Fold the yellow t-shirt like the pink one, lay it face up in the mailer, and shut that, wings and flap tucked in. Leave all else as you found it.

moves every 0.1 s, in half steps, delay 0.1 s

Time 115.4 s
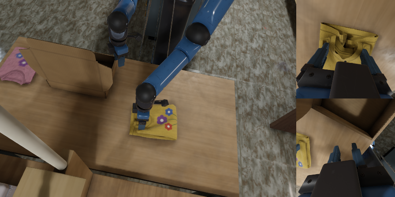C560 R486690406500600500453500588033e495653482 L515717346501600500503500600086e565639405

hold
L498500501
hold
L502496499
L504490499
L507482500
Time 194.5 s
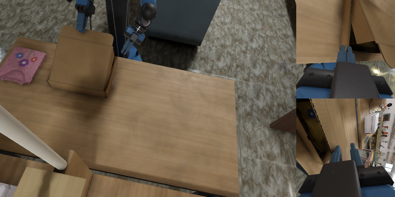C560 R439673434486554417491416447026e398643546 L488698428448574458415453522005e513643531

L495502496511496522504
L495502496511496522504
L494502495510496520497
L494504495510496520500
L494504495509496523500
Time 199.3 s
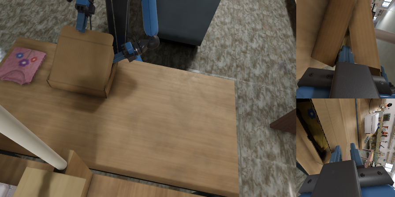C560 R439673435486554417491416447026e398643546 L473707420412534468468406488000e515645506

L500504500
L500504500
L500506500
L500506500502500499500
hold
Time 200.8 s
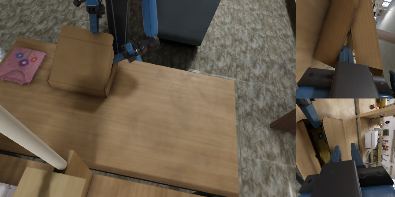C560 R460672431509553415493416447029e402644540 L473708420412534468468406489000e516645506

R552502487500486493500
R542504490499488496500
R534504493499490496500
R519502496
R506500498 L500504500
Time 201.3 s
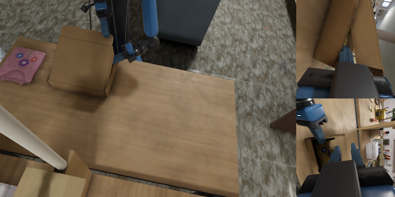C560 R470672429520551416494415447029e405645536 L473708420412534468468406489000e516645506

hold
R499500498
hold
hold
hold
R499502498
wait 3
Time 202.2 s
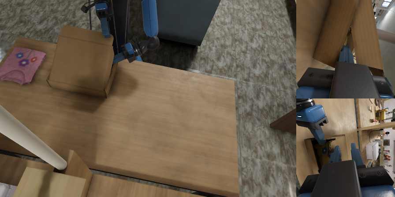C560 R470673428520551416494416447029e405645536 L473708420412534468468406489000e516645506

R501502502500498500500
R502504506
R502506506
R502506506
R502508506
R502510506
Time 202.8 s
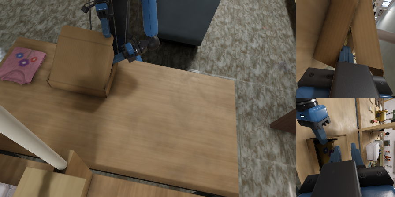C560 R471674430520551417495415447029e404645537 L473708420412534468468406489000e516645506

R502510506
R502510506
R502510506
R502512503
R502512503
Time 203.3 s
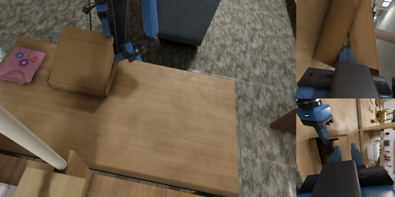C560 R471677431520551416495415447029e403645538 L473708420412534468468406489000e516645506

R501512502
R500512500 L500506500
R500514500
R500516497
R499518496
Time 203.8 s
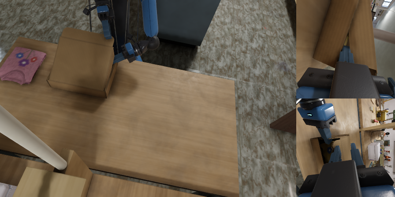C560 R471679432520551416495415447028e403645538 L473708420412534468468406489000e516644505

R500518493
R500500497
L500506500
hold
hold
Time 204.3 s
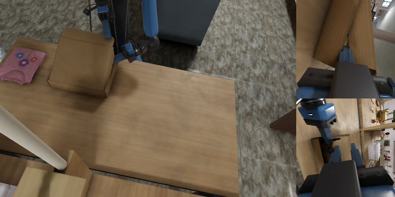C560 R471679432520551416495415447028e403645538 L473708420412534468468406489000e516644505

hold
hold
hold
L500508500
L500510500
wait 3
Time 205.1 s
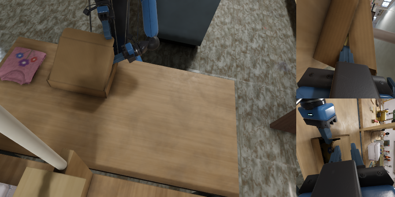C560 R471679432520551416495415447028e403645538 L473708420412534468468406489000e516644505

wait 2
R500506497504500502503
R500510497508502504500
R499512498512504503504
R500514500512506503500 L500510500
R498514501511506505506
R500516503512504503500 L500510500
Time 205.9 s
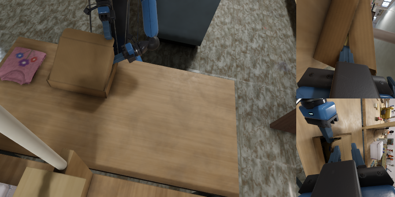C560 R471680432516557419496419442032e405645535 L473708420411534468468406489000e516644505

R498518504512504503503
R498518504512506503500
R497520502512506503504
R498522501512506503500
R497522500515506504503
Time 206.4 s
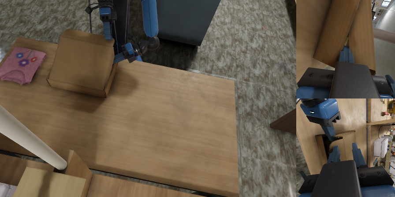C560 R471682432511563423496423436035e408645533 L473708421411534468468406489000e516644505

R496522498514506502500
R494522499512506503504
R494522499512506503500 L499510498
R493522497514506502504
R495522496514506502500
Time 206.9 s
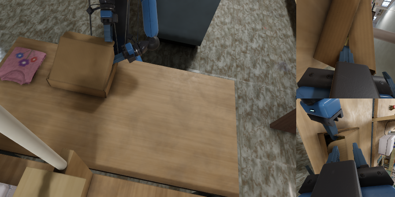C560 R471684431506569428494428430040e412645529 L473708421411534468468406489000e516644505

R494522495512506503503
R494522495512506503500
R494522495512506503504
R494522495512506503500
R493520493512506503503
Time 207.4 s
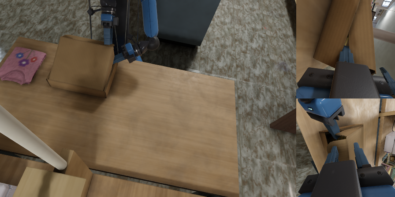C560 R471687430500576435492435425044e416644525 L473708420411534468468406488000e516644505

R493518493511506502500 L500510500
R494516492511506502500
R493518490511506502500 L500512500
R492516489508506501500
R493514490506504501500
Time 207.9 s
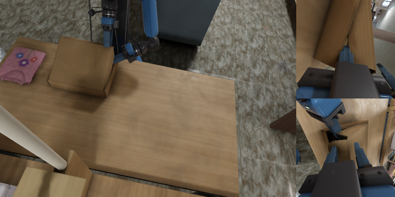C560 R470689428496581442489442419046e419643521 L473708420411534468468406489000e516644504

R494510492503500500503
R495508493501500502503
hold
hold
hold
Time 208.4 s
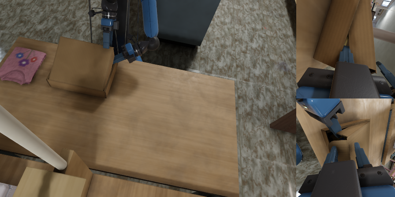C560 R470690428495582444488443418046e420643520 L473708421411534468468406489000e516644504

hold
hold
R495510493
R493512490501504502500
R492512489502508503500
R492512486501508504500
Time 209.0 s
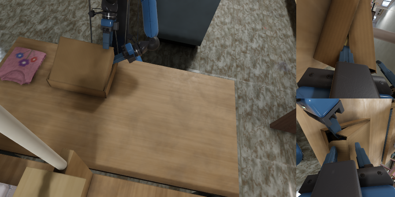C560 R469690427493583444486444418049e421643519 L473708421411534468468406489000e516644504

R494514485
R494514485
R494512485501500502500
R495512486
R496508483498500501497
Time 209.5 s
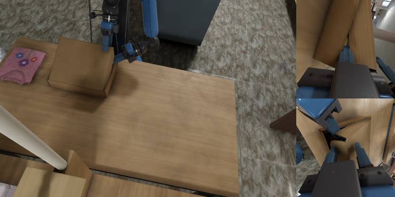C560 R469692426490583446486445418050e422643517 L473708421411534468468406489000e516644505

R496506483497500500497
R496506483
R497506482
R497506482498500501496 L500512500
R497504485
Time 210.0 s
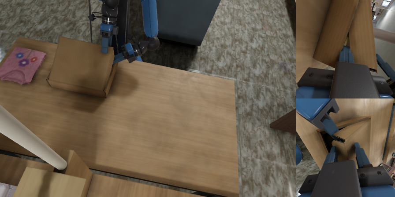C560 R468693423490583445486444418044e422642516 L473708420411534468468406489000e516644505

R497506485500500500496
R497506485
R497508485500500500497
hold
R498506487 L500514500
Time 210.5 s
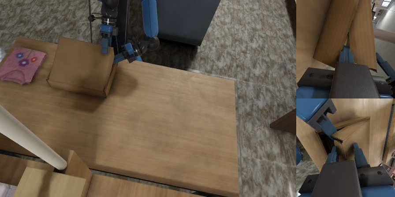C560 R468693422491583445485444419040e422642515 L473708420411534468468406489000e516644505

hold
hold
hold
R499506488500500500495 L500512500
hold
R499506491
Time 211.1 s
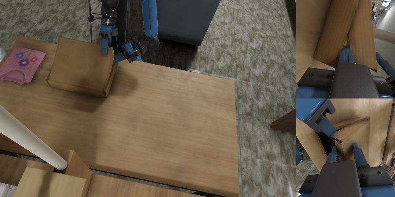C560 R468693422491583445485444418040e423642515 L473708420411534468468406489000e516644505

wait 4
R499504496
hold
hold
R499502496
hold
R498500494
L500510500
hold
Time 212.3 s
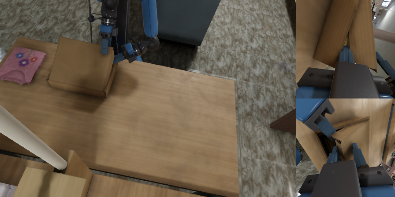C560 R468693421491583445485444419037e423642515 L473708420411534468468406489000e516644505

hold
R499502496 L500504500
L501506502
L502506503
L505504507
L511502509
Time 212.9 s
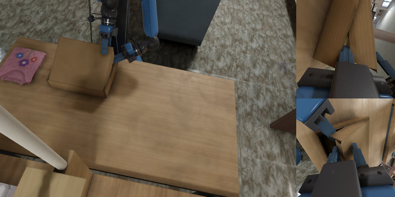C560 R468693421491583445485444418037e423642515 L473708420412534468468406489000e516645506

L520500510
R498502497501500502496 L527498510
R497504495500500503490 L533496511
L537492510
R496504501503502500507 L540490511
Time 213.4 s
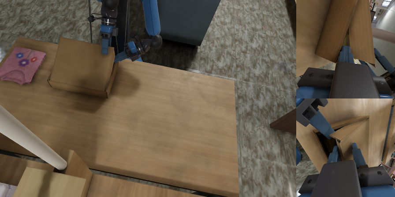C560 R468693421491582444486443419029e423642515 L478706423412534468468406488000e516645508

L529490506
R499502498500500500500
hold
L500500500
R499500498500500500497
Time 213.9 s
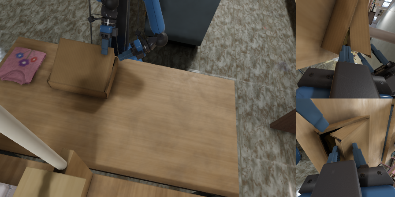C560 R468693421490583444486444419038e423642515 L483705424412535468468406488000e516645509

R500500500 L500500500
hold
R500502500500500500508 L500500500
R501504502 L503498500
R501506502497500500500 L508496501
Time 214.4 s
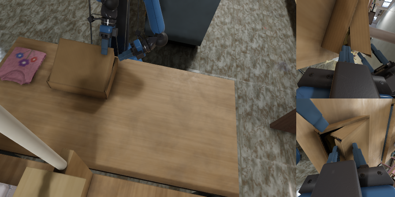C560 R468693421490582444486443419036e423642515 L483705424412535468468406488000e516645509

R501506502496500501500 L511496502
R501506502 L508496501
R501506502497500500500 L508496501
R500508500496500501500 L511496502
R500508500 L511496502
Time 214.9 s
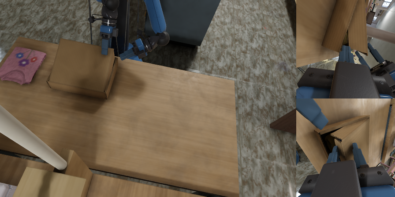C560 R468694421490581442486441420037e422642516 L486704425412535468468406488000e516645510

R501506502498500501500 L508496501
R501506502496500501500 L508496501
R501508502 L511496502
R500508503496498501500 L511496502
R501510502496498501500 L510494500
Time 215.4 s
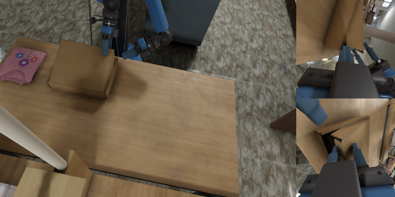C560 R468696422489578439487438423037e421643518 L489702425412535468468406488000e516645510

R500510503496500501500 L508494501
R501510502496500501500 L508496501
R501510502494500502500 L508496501
R500510500494500502500 L507496500
R498510501496500501500 L506498501
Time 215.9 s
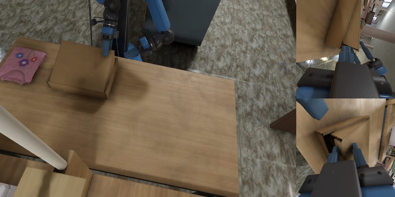C560 R468699423489575434487433426037e421643519 L492701425412535468468406488000e516645510

R500512503496500501500 L504498499
R500512503494500502500
R501510502494500502500 L500500500
R501510502496500501500
R501510502496500501500
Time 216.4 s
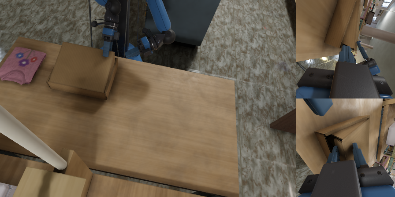C560 R468701423488571431488430430037e421643520 L492701425412535468468406488000e516645510

R498510501496500501500
R498508501496500501500
R500508500496500501500
R500508500
hold
